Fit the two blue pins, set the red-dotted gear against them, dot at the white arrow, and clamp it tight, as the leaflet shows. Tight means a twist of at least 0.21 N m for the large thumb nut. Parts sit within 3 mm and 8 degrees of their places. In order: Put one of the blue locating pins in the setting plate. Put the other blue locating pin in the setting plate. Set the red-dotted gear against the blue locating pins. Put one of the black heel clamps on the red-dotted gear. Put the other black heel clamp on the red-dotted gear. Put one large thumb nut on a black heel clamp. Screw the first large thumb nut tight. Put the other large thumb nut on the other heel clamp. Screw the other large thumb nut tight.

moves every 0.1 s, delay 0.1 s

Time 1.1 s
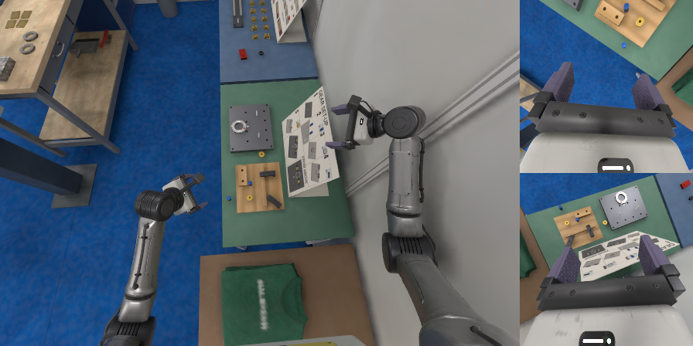C569 R552635340432566533519472594094e592643254 L446675303529584547545531416094e422656203

hold
R489498493502497500500
R471495483504493501500
R459494475505491502500
R457493471505490502500
R459490469506490502500
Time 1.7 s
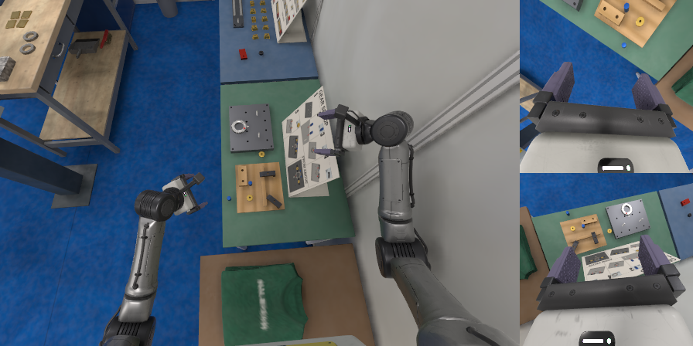C569 R538633331428563529508466594094e588647250 L446675303529584547545531416094e422656203

R459489467506490503500
R461488466505490504500
R463487465505490504500
R465486463506490504500
R466485462506490505500
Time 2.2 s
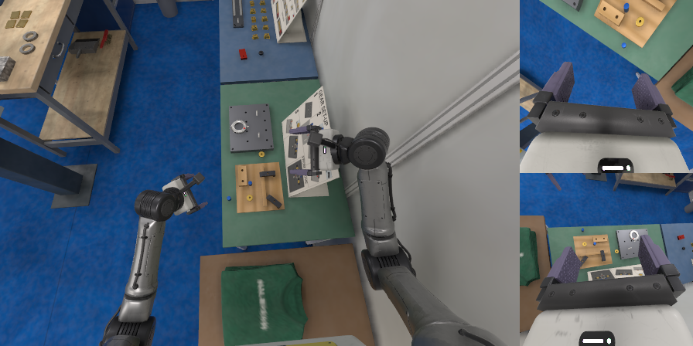C569 R518626312420555522494456590094e581651244 L446674303529584547545531416094e422656203

R469483461506490506500
R471482460506490506500
R479486470504493504500
R490493486502497502500
hold
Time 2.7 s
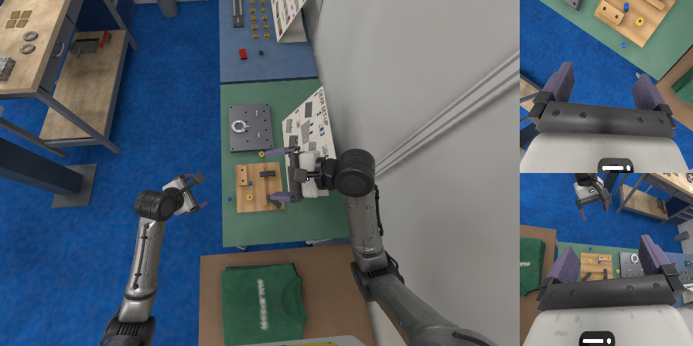C569 R506619296413548515486448584094e575654239 L446674303529584547545531416094e422656203

hold
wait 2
B501500499
B506500495
B515500487
B527500477
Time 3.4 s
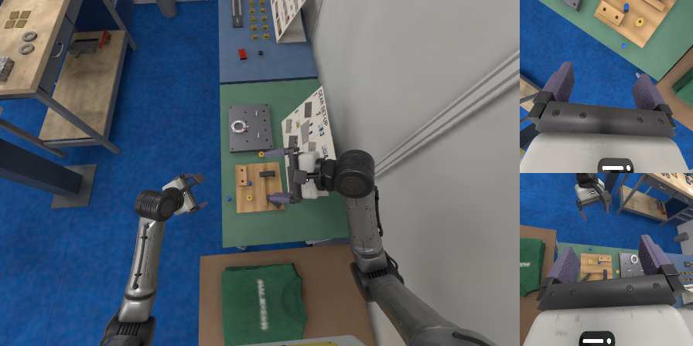C569 R507619297413547516487448585094e576654240 L446675304529584546544531416094e422656206

B537501467
B547502459
B555503453
B561505448
B565509443
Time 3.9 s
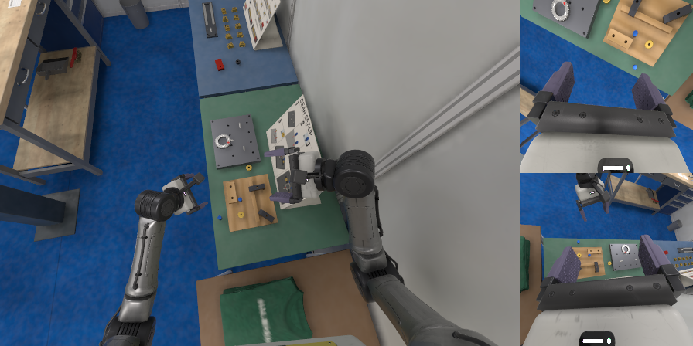C569 R507626301414547520491448585094e574661242 L448681311531584545540531414094e418663218

B567512441
B568514440
B566517441
B562520444
B557521447
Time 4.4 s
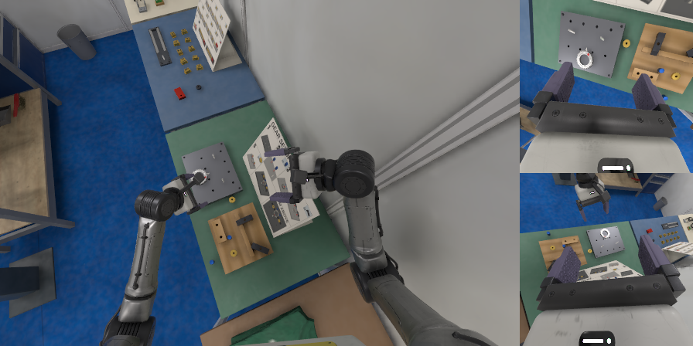C570 R508620299414547520491448585094e573655239 L448676309531584545540531414094e417658216

B550520452
B542519459
B533516468
B524513476
B515508485
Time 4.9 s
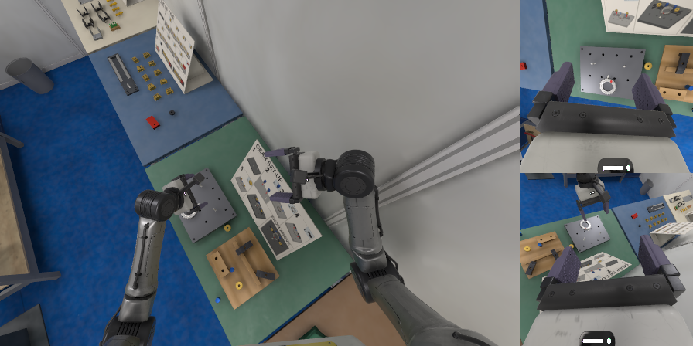C569 R509620296414547518489448585094e576655237 L449675305530584546542531415094e421657207

hold
hold
hold
hold
hold
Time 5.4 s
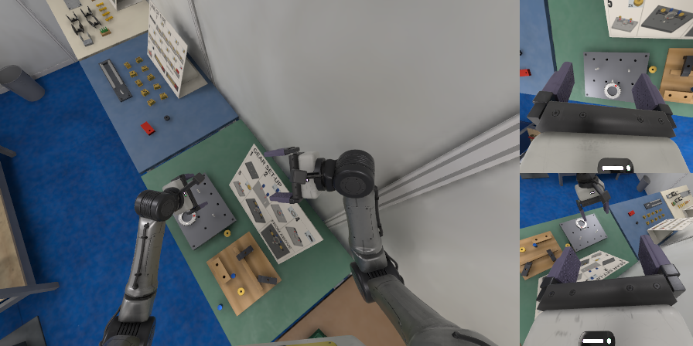C569 R507619295413547515487448585094e576655237 L446675302529584546544531416094e422657202

hold
L501501497500500500460
L504507484499499499460
L509514468498497497460
L512519455497496496500
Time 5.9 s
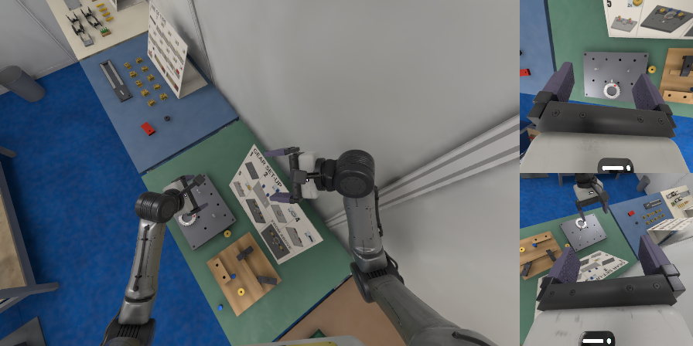C569 R507619295413547516487448584094e576655237 L448677298529584546545530416094e424657195

L513521451497495496460
L513521449496495496460e512492447
L514522449496495495500e511488448
L514523450497495495500e513485449
L515524451497495495500e515483451
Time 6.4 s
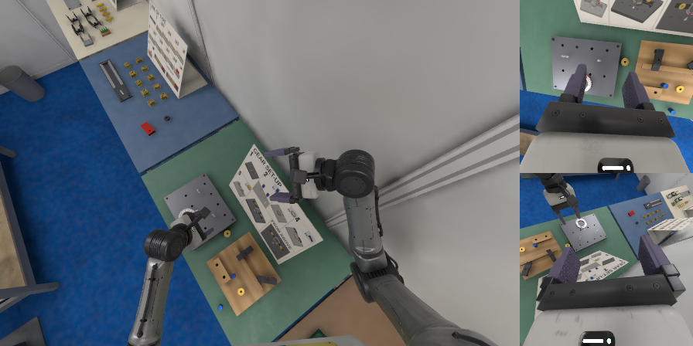C569 R507619295413547515487448585094e576654237 L454688272532584544555521419049e431652168

L515525452497495495500e515482455
L515527453497495495500e514480459
L516529454497495495500
L516531455497495495500
L517534459497495494500
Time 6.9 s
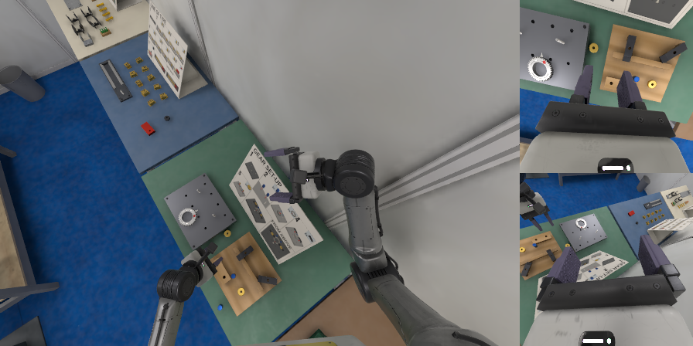C569 R507619295413547515487448585094e576655237 L463702247536583542564511424041e439642147

L517537463497495494500
L517541471498495495500
L517543479498496496500e504503503
L514537490498497496500
L509529498499498497500
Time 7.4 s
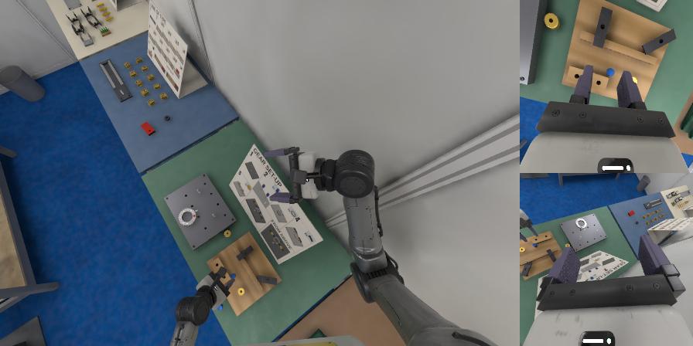C569 R507620295413547516487448585094e576655237 L472723231540581542571502429041e442641145

L505517502
L503507501499499500500
hold
L500500500500500500500
L499500500
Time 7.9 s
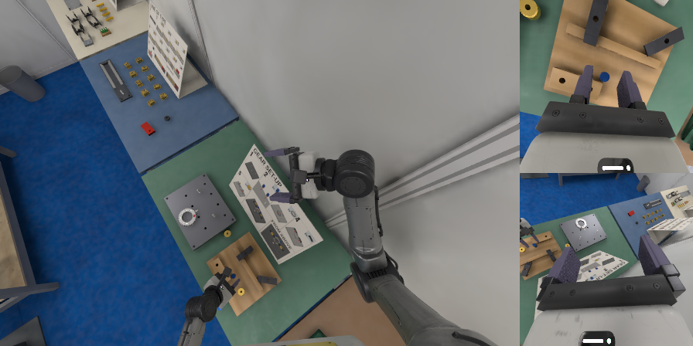C569 R507619295413547516487448585094e576655237 L474729231541581542572500431041e443643148

hold
L501501500
L504509504
L507517507
L506520507
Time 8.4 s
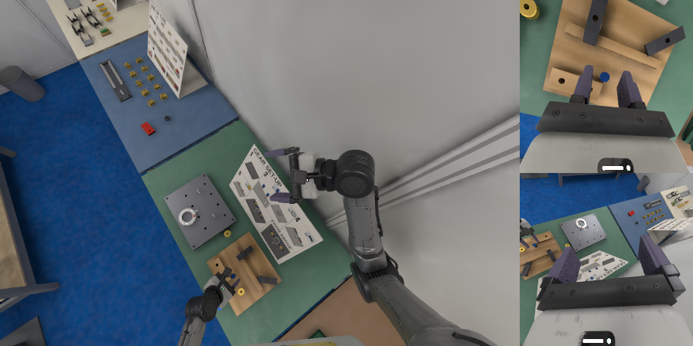C569 R507619295413547516487448585094e576655237 L475732232541581542572500430041e444645150

L502517502
L500510500
L500504499
L500501500
hold
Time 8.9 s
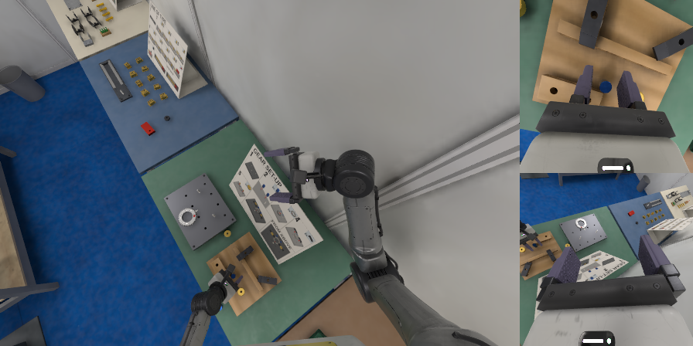C569 R507619295413547516487448585094e576655237 L476737233541581542572500430041e443647154

L500500500500500500460
L500500500
hold
hold
hold
hold
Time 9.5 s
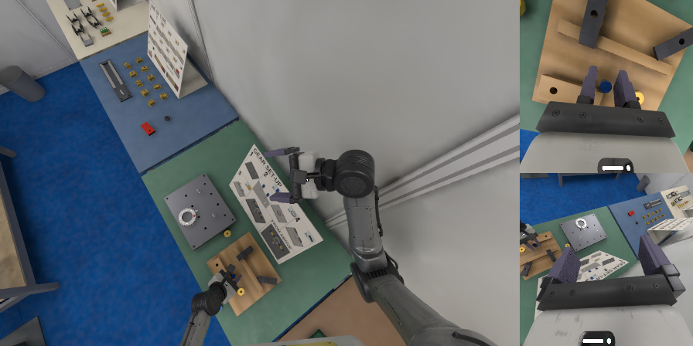C569 R507619295413547516487448585094e576655237 L476738233541581542572500430020e443647154

hold
hold
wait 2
L499488502
L498477506
L494470518500498500500
